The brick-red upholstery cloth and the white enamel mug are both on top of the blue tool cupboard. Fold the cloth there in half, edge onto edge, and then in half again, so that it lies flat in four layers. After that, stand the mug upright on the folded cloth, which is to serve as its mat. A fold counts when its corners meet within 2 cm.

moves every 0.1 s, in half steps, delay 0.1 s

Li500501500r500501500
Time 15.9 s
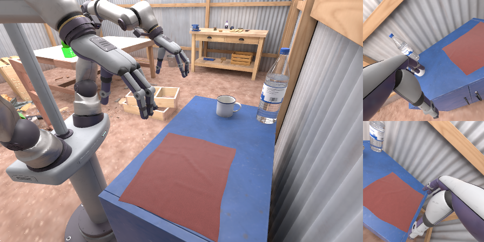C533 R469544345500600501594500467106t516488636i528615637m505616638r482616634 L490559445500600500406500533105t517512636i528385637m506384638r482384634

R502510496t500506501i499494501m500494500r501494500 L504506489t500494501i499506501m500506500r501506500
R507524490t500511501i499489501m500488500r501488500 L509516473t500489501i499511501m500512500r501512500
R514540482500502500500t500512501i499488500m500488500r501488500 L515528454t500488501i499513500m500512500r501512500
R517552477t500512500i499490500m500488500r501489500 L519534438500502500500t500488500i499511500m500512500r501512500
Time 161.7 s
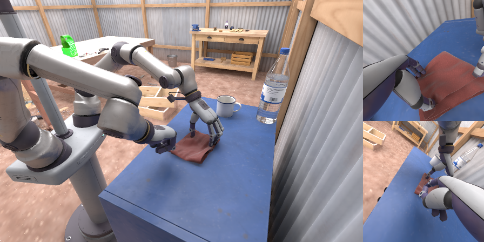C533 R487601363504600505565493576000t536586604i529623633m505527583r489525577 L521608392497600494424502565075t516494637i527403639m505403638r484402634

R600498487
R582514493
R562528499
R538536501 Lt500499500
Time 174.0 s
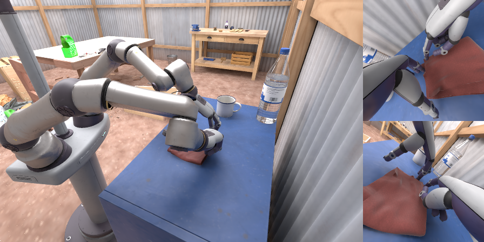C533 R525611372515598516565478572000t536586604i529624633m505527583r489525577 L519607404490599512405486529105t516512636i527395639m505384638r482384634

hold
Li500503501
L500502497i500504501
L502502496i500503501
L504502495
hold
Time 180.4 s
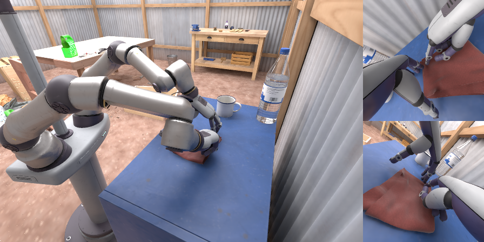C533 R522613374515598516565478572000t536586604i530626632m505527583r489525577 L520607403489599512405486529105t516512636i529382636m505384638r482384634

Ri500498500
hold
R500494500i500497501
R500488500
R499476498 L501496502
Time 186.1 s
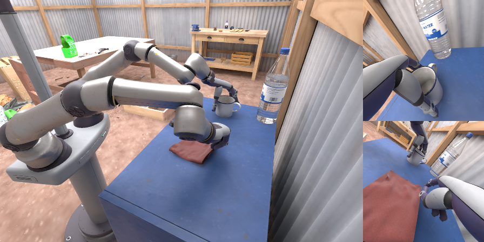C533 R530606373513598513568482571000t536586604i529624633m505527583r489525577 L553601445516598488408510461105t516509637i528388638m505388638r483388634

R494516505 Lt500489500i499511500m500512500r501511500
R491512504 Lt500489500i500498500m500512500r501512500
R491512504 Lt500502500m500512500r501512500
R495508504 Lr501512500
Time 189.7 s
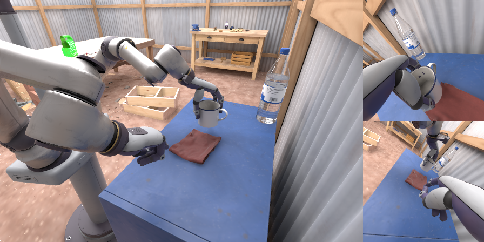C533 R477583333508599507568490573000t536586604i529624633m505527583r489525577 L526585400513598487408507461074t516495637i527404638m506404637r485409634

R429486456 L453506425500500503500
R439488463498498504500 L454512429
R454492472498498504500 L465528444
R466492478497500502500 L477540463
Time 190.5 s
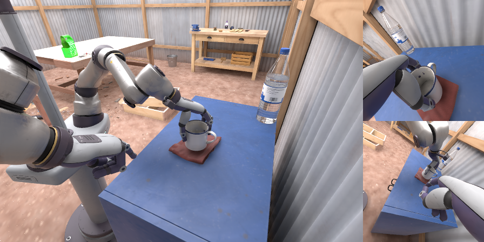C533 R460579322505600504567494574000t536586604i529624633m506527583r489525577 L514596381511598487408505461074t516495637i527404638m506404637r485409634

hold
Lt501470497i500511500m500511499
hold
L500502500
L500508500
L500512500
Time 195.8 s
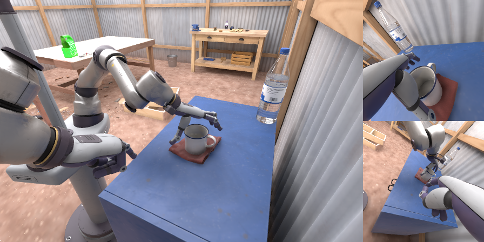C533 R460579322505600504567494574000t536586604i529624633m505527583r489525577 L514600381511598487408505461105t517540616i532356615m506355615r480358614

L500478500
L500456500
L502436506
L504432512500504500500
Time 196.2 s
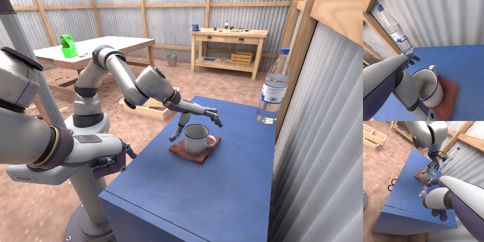C533 R460579322505600504567494574000t536586604i529624633m506527583r489525577 L514595381511598487408505461105t517541616i532355614m505355615r479354611

L507448520504516502500
L511474527508526504500
L514488532508532504500
L515494536508534504500
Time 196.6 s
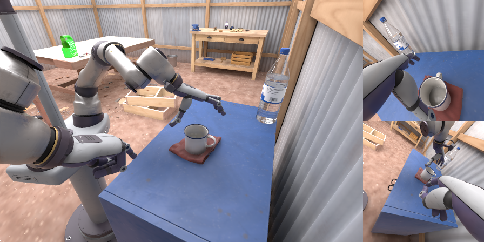C533 R460579322505600504567494574000t536586604i529624633m506527583r489525577 L516585385509599488405505471105t517541616i532355614m505355615r479354611

L516500538508534504500
L515504536508534504500
L517510535508534504500
L515514534508534504500
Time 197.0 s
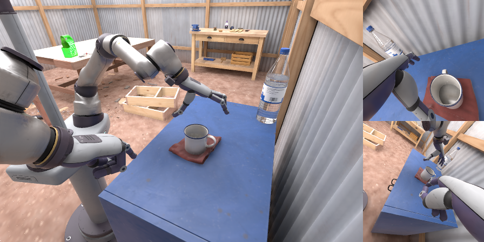C533 R460579322505600504567494574000t536586604i529624633m505527583r489525577 L519584393503600493400503497105t517541616i532355614m506355615r479354611

L514520532508534504500
L512524529510534503500
L511532527510534503500
L509532526508534504500
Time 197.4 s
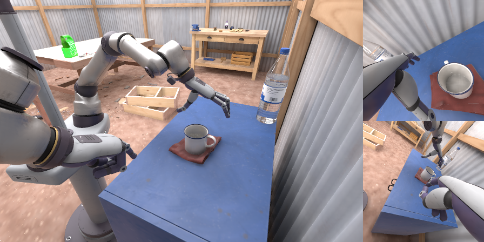C533 R460579322505600504567494574000t536586604i529624633m505527583r489525577 L521589400499600499403500523105t517541616i532355614m505355615r479354611

L510532523509534506500
L508530517508530504500
L506538515505522504500
L505542514504514502500
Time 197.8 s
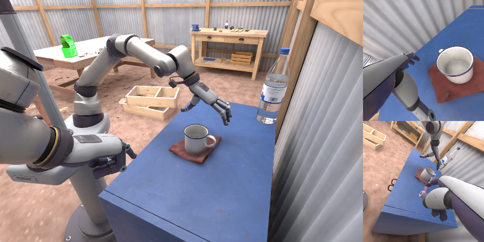C533 R460579322505600504567494574000t536586604i529624633m506527583r489525577 L523596405497600506411494546105t517541616i532355614m506355615r479354611

L503542508
L502536506
L501522502
hold
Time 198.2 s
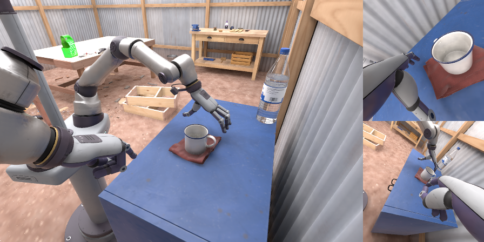C533 R460579322505600504567494574000t536586604i529624633m506527583r489525577 L524604407496600509414493551105t517541616i532355614m505355615r479354611

hold
Li500501502
Li500503504
hold
Li500503504
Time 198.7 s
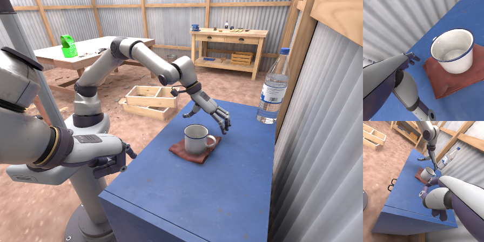C533 R460579322505600504567494574000t536586604i529624633m505527583r489525577 L524605407497600508414493551105t517541616i532357616m506355615r479354611

Li500503504
Li500503504
Li500503504
Li500503503
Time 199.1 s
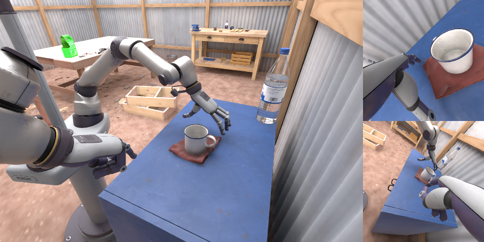C533 R460579322505600504567494574000t536586604i529624633m505527583r489525577 L524605407497600508414493551105t517541616i531360622m505355615r479354611

Li500504503
Li500504503
Li500504503
Li500504503
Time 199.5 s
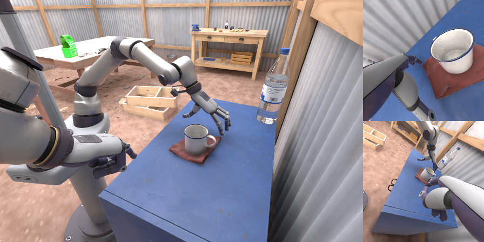C533 R460579322505600504567494574000t536586604i529624633m506527583r489525577 L524605407497600508414493551105t517541616i531365626m505355615r479354611

Li500504503
L498500501i500504503
L497502502i500504503
L495504506i500504503
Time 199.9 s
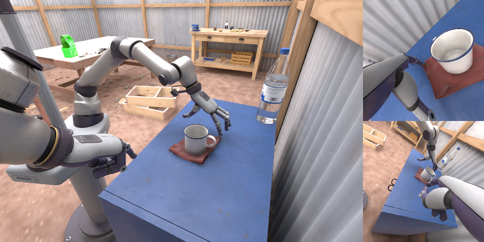C533 R460579322505600504567494574000t536586604i529624633m506527583r489525577 L524605407497600508414493551105t517541616i530370629m506355615r479354611

L493504508i500504503
L493504508i500504502
L493506508i499505503
L493506508i499505503
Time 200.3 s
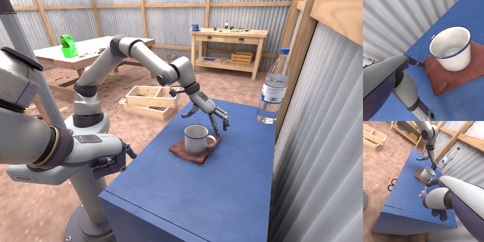C533 R460579322505600504567494574000t536586604i529624633m506527583r489525577 L523606409497600508414493551105t517541616i529375633m506355615r479354611

L493506508i500504502
L493506508i499507503
L495508506
L495508504
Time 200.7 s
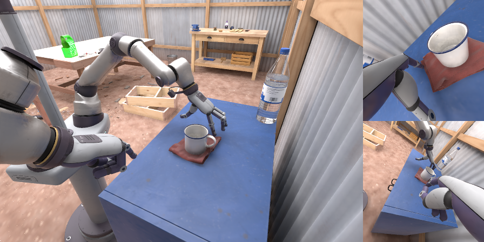C533 R460579322505600504567494574000t536586604i529624633m505527583r489525577 L521607410497600508414493551105t517541616i529381636m505355615r479354611

L495510504
L498510501
L500500500
hold
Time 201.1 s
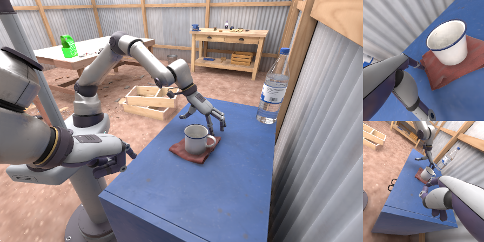C533 R460579322505600504567494574000t536586604i529624633m506527583r489525577 L520608411497600508414494551105t517541616i528384637m506355615r479354611

hold
hold
hold
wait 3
L500496500
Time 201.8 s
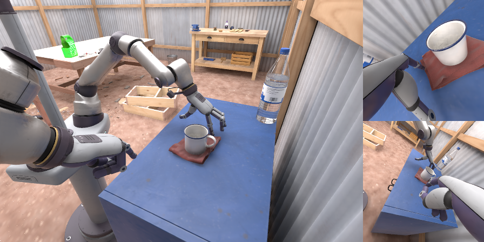C533 R460579322505600504567494574000t536586604i529624633m505527583r489525577 L520608411497600508414493551105t517541616i528385637m505355615r479354611

L500492500
L502492499
L506492495
L508494494
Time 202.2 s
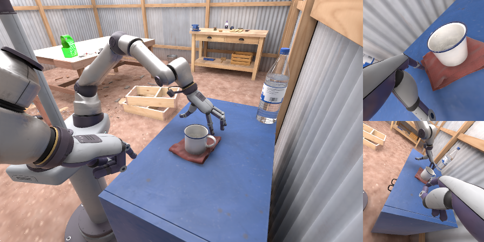C533 R460579322505600504567494574000t536586604i529624633m505527583r489525577 L521607411497600508414493551105t517541616i528385637m506355615r479354611

L507494492
L507496492
L508500491
L510502493
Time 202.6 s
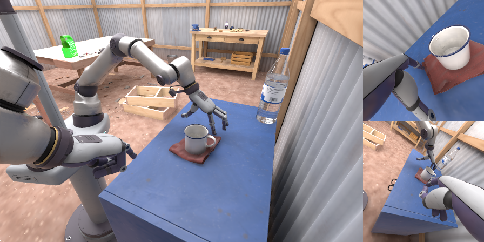C533 R460579322505600504567494574000t536586604i529624633m505527583r489525577 L522606409496600508414493551105t517541616i528385637m506355615r479354611

L508502494
L506502495
L505506496
L502508499
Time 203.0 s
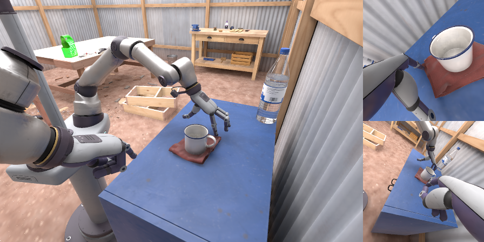C533 R460579322505600504567494574000t536586604i529624633m506527583r489525577 L524606408497600508414493551105t517541616i528385637m506355615r479354611

L500508500
hold
L500504500
L500504500
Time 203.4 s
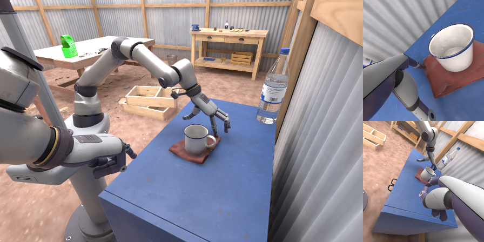C533 R460579322505600504567494574000t536586604i529624633m506527583r489525577 L524608408497600508414493551105t517541616i528385637m506355615r479354611

L500504500
L500504500
L500506500
L500500500
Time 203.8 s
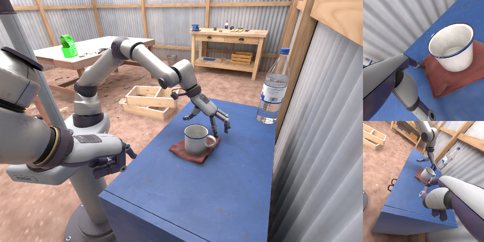C533 R460579322505600504567494574000t536586604i529624633m506527583r489525577 L524608408497600508414493551105t517541616i528385637m505355615r479354611

hold
hold
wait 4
L500502497
L502502493
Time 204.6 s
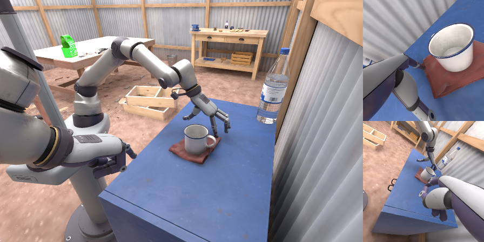C533 R460579322505600504567494574000t536586604i529624633m505527583r489525577 L524608408497600508414493551105t517541616i528385637m505355615r479354611

L502502493
L501502492
L501502492
L501502494
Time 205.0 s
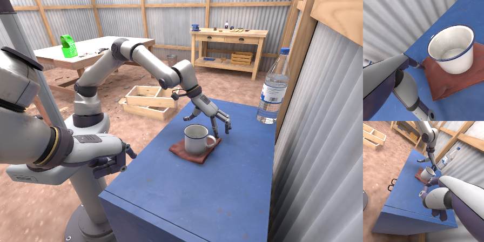C533 R460579322505600504567494574000t536586604i529624633m505527583r489525577 L525608406497600508414493551105t517541616i528385637m505355615r479354611

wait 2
L499498498
L500496500
L501492502
L504484505
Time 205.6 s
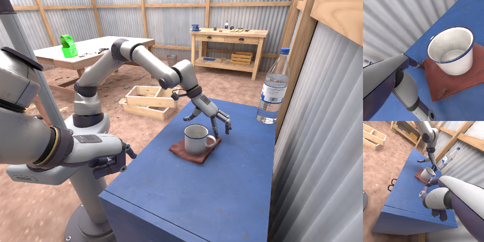C533 R460579322505600504567494574000t536586604i529624633m506527583r489525577 L525608405497600508414493551105t517541616i528385637m506355615r479354611

L504470509
L503458518
L500446530
L494440545
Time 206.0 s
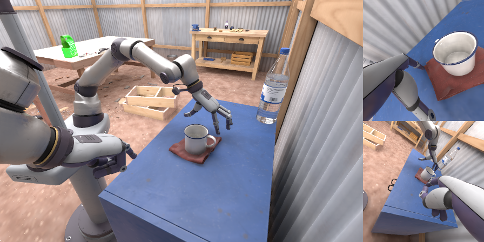C533 R460579322505600504567494574000t536586604i529624633m505527583r489525577 L525602407497600508414493551105t517541616i528385637m506355615r479354611

L481444562497492500500
L473454573496482498500
L468460580496480498500
L464462582496482498500
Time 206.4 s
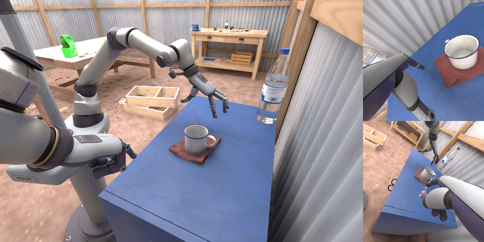C533 R460579322505600504567494574000t536586604i529624633m506527583r489525577 L522590420497600506411495546105t517541616i528385637m506355615r479354611

L464464582496484498500
L463464583497484500500
L463464583497484500500
L464466578499484498500
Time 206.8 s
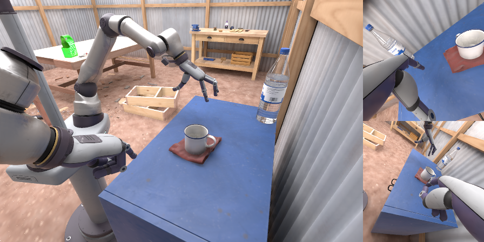C533 R460579322505600504567494574000t536586604i529624633m506527583r489525577 L514582438498600503406497534105t517541616i528385637m506355615r479354611

L467468573499486498500
L472474559497488500500
L478480547497490500500
L485484536500494500500
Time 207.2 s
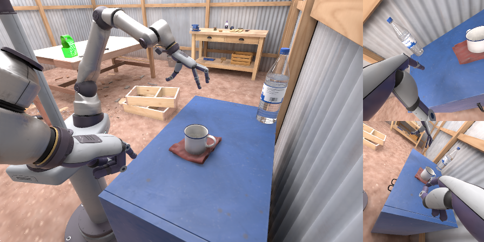C533 R460579322505600504567494574000t536586604i529624633m506527583r489525577 L507575453500600501403499524105t517541616i528385637m505355615r479354611

L492492519
L496498505500498500500
hold
hold
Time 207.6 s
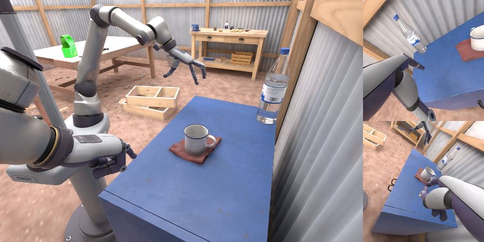C533 R460579322505600504567494574000t536586604i529624633m506527583r489525577 L504573457500600500402500520105t517541616i528385637m505355615r479354611

hold
Rt499493509i500499501m500502506r500500501
Rt496470527i500496503m500512526r500505514
Rt490439534i499493504m500545549r498530547
Rt483417522i499493504m500575546r495567555
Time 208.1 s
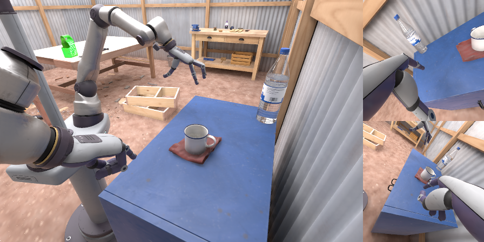C533 R460579322505600504567494574000t534568623i529621635m505534602r489527587 L504573457500600500402500520105t517541616i528385637m505355615r479354611

Rt485434506m500569525r493583537
Rt490460496m500542506
Rm500519499
Rr499509498
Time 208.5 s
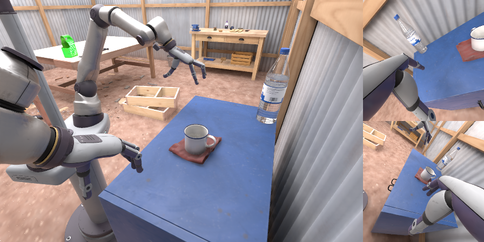C533 R460579322505600504567494574105t518491637i528615637m505610639r483611635 L504573457500600500402500520105t517541616i528385637m506355615r479354611

hold
hold
hold
hold
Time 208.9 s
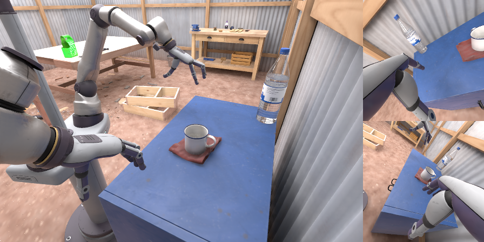C533 R460579322505600504567494574106t517488636i528615637m505616638r482616634 L504573457500600500402500520105t517541616i528385637m506355615r479354611

hold
hold
hold
hold
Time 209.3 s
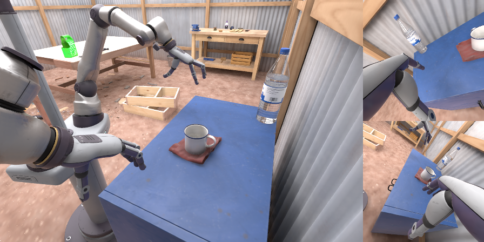C533 R460579322505600504567494574106t517488636i528615637m505616638r482616634 L504573457500600500402500520105t517541616i528385637m506355615r479354611

done
